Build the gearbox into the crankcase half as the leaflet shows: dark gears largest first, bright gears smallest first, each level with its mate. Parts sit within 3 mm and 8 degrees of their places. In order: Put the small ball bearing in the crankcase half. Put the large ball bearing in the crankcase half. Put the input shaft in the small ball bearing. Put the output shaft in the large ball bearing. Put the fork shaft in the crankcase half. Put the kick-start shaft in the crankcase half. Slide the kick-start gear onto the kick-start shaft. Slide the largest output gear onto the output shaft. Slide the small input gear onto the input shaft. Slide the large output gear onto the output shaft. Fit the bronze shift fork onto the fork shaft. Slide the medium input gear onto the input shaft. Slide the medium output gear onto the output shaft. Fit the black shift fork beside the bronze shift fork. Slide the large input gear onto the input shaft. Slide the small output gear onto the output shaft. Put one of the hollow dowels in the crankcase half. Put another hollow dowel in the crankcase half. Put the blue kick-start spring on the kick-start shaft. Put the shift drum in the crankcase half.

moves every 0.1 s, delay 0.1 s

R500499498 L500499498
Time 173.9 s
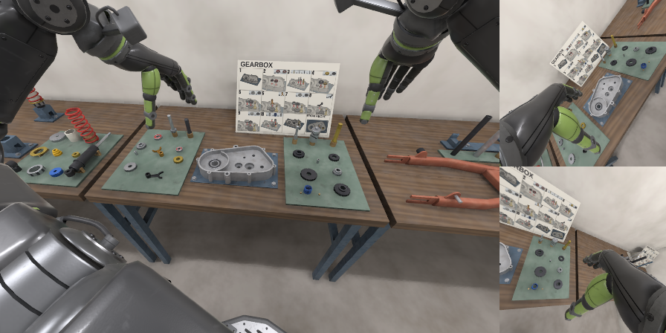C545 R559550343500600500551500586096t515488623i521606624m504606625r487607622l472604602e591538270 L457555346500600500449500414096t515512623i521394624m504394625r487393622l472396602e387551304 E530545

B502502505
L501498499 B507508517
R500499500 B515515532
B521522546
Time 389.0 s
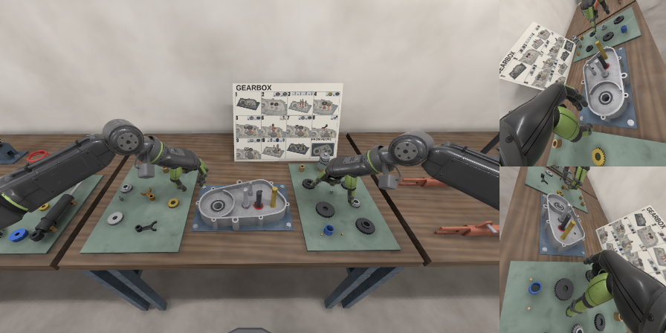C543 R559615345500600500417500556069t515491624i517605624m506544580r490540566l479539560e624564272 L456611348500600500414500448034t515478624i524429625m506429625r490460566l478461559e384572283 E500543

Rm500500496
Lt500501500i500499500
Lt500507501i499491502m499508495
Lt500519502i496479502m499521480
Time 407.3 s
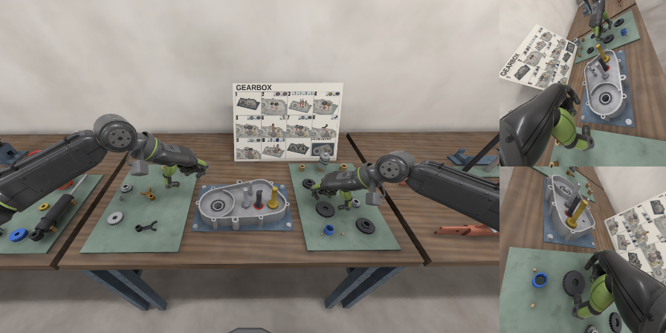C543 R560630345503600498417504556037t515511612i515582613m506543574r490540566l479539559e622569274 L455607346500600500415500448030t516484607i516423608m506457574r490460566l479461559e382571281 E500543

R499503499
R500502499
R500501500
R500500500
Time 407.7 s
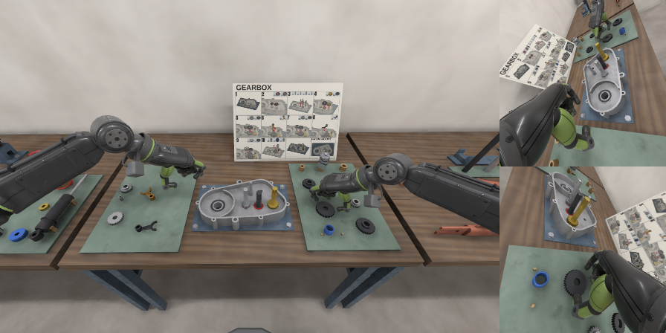C543 R560632345503600498417504556037t515511612i515582613m506543574r490540566l479539559e622570274 L453608346500600500414500448030t516484607i516423608m506457574r490460566l479461559e382571280 E500543

hold
R500499499
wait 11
R498504499 L500499499
R496509498
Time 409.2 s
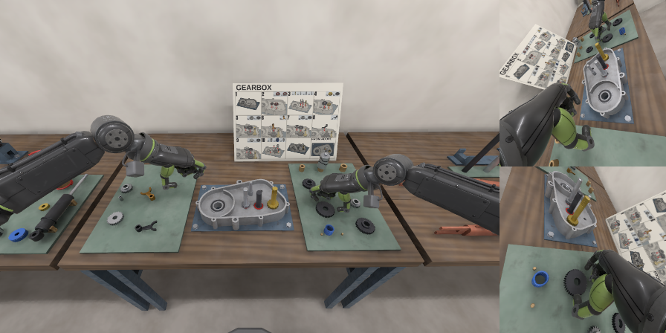C543 R560632345503600498417504556037t515511612i515582613m506543574r490540566l479539559e622570274 L454608346500600500414500448030t516484607i516423608m506457574r490460566l479461559e382571280 E500543

R498510498
R500508499
R500505500
R499503499
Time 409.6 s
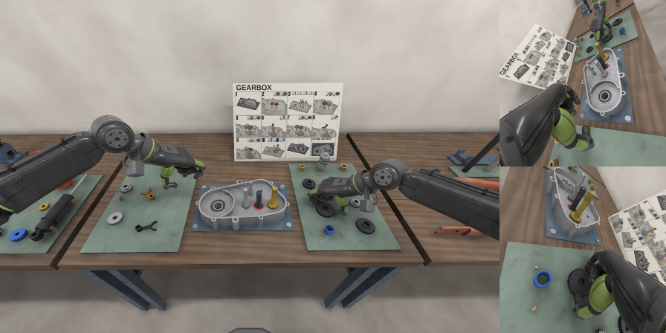C543 R559637345503600498417504556037t515511612i515582613m506543574r490540566l479539559e621572274 L454608346500600500414500448030t516484607i516423608m506457574r490460566l479461559e382571280 E500543

hold
hold
R500501499
Ri500501501
Rt500501500
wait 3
Ri499502501
hold
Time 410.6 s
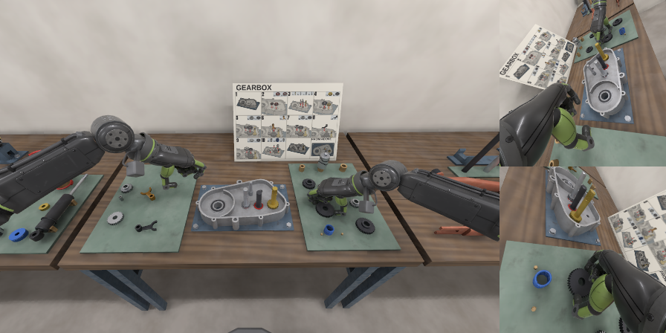C543 R559637345503600498417503556036t515511612i515581613m506543574r490540566l479539559e621572275 L454608346500600500414500448030t516484607i516423608m506457574r490460566l479461559e382571281 E500543

hold
Ri500501500
R500502499t500504500i500497500m500500499l500500499
Rt500506499i500495499m500500497r500500497l500500497
R500502499
R500503499m500500497r500500497l501500497
R500503499t501504499i501496499m500500497r500500497l501501498
R500504499t501505499i501495499m500500497l501501498
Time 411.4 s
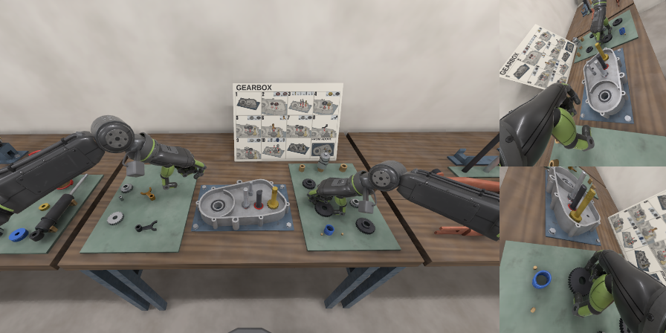C543 R559637346503600498417503556032t515514611i515579612m506543571r490540563l479539556e621572275 L454608346500600500414500448030t516484607i516423608m506457574r490460566l479461559e382571281 E500543

Rm500500497r500500497l500500498
Rt500506499m500500497l500500498
Rm500500497r500501497l500500498
hold
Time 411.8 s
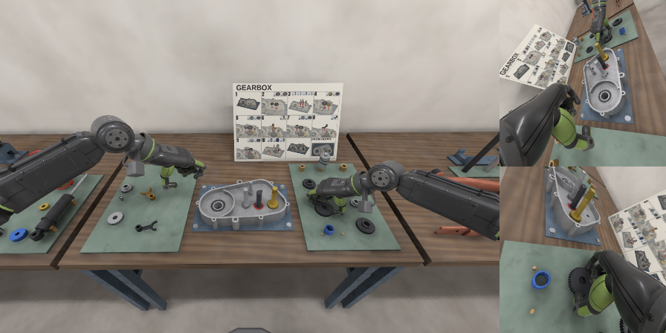C543 R559638346503600498417503556032t515514611i516578611m506544567r490540559l479540554e621572275 L454608346500600500414500448030t516484607i516423608m506457574r490460566l479461559e382571281 E500543

Rm500500497l500501498
Rm500501498r500501498
hold
hold
Rm500501499r499502499l500501500
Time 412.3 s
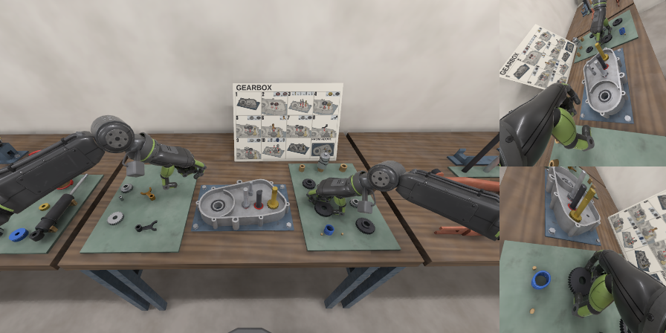C543 R559638346503600499417503556032t515514610i516578611m506545563r490542556l478541551e621572275 L454608346500600500414500448030t516484607i516423608m506457574r490460566l479461559e382571281 E500543

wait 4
R501502497
R502501497
R501500497
hold
hold
R500499498
R501497498
R501495499
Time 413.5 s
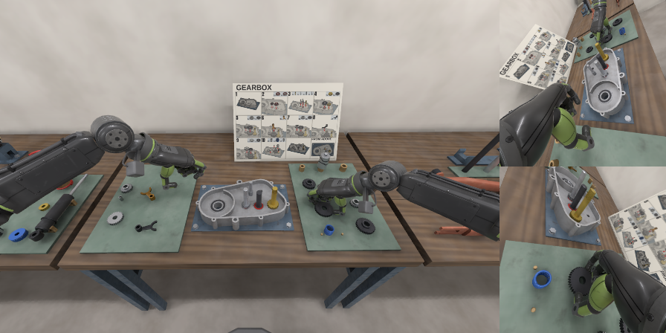C543 R559637345503600498417503556032t515515611i515579611m506545563r490543556l478542551e621572275 L454608346500600500414500448030t516484607i516423608m506457574r490460566l479461559e382571280 E500543

R500492499
R499492498t501504499i500495498e501494501
R499493499 L500499499
hold
